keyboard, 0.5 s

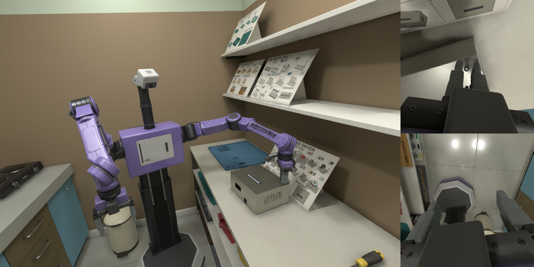R -325 468 510, 0 100 0, -88 0 -47, 94. L 389 547 826, 0 100 0, -14 0 -99, 16. Base. Camera 682, -2 30 95, 100 8 0

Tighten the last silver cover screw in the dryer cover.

L> a1 q13 x16
